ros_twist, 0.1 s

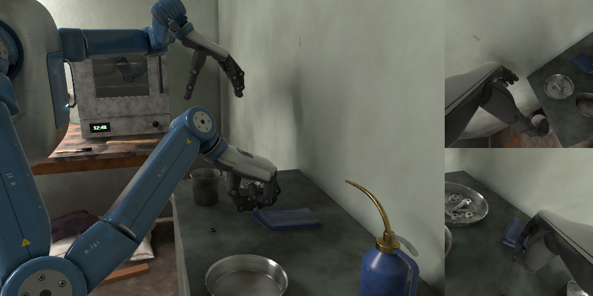R 644 -222 37, 11 0 -99, 99 -7 11, 0, tips 24 56 155, 26 77 155, 9 61 96, -14 57 86, -30 57 77. L 601 114 286, 0 0 -100, -100 0 0, 136, tips 21 15 175, 30 -149 177, 6 -149 178, -18 -150 173, -40 -147 146. Camera 406 -1038 471, 18 94 -30, 98 -19 -2

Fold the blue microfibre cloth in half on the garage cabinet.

right_twist: {linear: {x: 0.102, y: -0.004, z: 0.084}, angular: {x: -0.01, y: 0.21, z: 0.00}}
right_gripper: {position: 0.000}
right_thumb: {thumb_x: 0.000, thumb_y: 0.000, thumb_z: 0.000}
right_index: {index_x: 0.000, index_y: 0.000, index_z: 0.000}
right_middle: {middle_x: 0.000, middle_y: -0.001, middle_z: -0.013}
right_ring: {ring_x: 0.001, ring_y: 0.002, ring_z: -0.013}
right_little: {little_x: -0.001, little_y: 0.003, little_z: -0.010}
left_twist: {linear: {x: 0.000, y: 0.000, z: 0.000}, angular: {x: 0.00, y: 0.00, z: 0.00}}
left_gripper: {position: 0.136}
left_thumb: {thumb_x: 0.000, thumb_y: 0.000, thumb_z: 0.000}
left_index: {index_x: 0.000, index_y: 0.000, index_z: 0.000}
left_middle: {middle_x: 0.000, middle_y: 0.000, middle_z: 0.000}
left_ring: {ring_x: 0.000, ring_y: 0.000, ring_z: 0.000}
left_little: {little_x: 0.000, little_y: 0.000, little_z: 0.000}
